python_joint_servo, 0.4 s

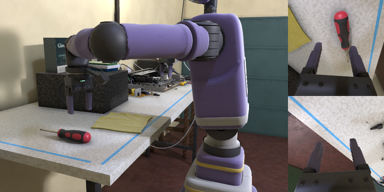R joints 98 87 -83 118 93 -95 -24, 300 -310 137, 0 0 -100, 82 -57 0, 50. L joints 98 58 -93 100 89 -87 23, 391 223 98, 0 0 -100, 33 94 0, 52. Torso joints 253. Camera -61 814 298, 38 -90 -22, -92 -39 0
right.servo_j([1.712, 1.527, -1.456, 2.066, 1.617, -1.660, -0.421])
right.gripper.move(0.050)
left.servo_j([1.715, 1.015, -1.623, 1.751, 1.553, -1.512, 0.398])
left.gripper.move(0.052)
torso.move(0.253)

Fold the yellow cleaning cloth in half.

right.servo_j([1.710, 1.527, -1.458, 2.066, 1.616, -1.658, -0.421])
left.servo_j([1.741, 1.005, -1.614, 1.791, 1.575, -1.542, 0.179])
